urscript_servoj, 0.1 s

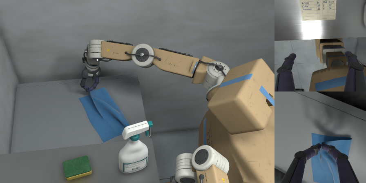R joints 98 33 -131 22 -62 42 -109, 537 -524 779, 20 7 -98, -92 -33 -21, 0, tips 0 -3 147, 0 11 147. L joints 137 22 -85 123 -83 45 -75, 272 148 998, 0 0 -100, 0 -100 0, 126, tips 0 75 146, 0 -74 147. Torso joints 374. Camera 489 524 2074, -11 -61 -78, -99 14 3
servoj([1.7059, 0.5744, -2.2909, 0.3782, -1.0851, 0.7360, -1.8945]) # right
rq_move(255) # right
set_thumb([0.000, -0.003, 0.147]) # right
set_index([0.000, 0.011, 0.147]) # right
servoj([2.3967, 0.3781, -1.4918, 2.1386, -1.4567, 0.7827, -1.3054]) # left
rq_move(0) # left
set_thumb([0.000, 0.075, 0.146]) # left
set_index([0.000, -0.074, 0.147]) # left
set_torso([0.374])

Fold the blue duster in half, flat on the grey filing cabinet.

servoj([1.7595, 0.7485, -1.9568, 0.6544, -1.2543, 0.3872, -1.9462]) # right
set_thumb([0.000, 0.033, 0.120]) # right
set_index([0.000, -0.038, 0.108]) # right
servoj([2.3974, 0.3775, -1.4903, 2.1398, -1.4564, 0.7836, -1.3029]) # left
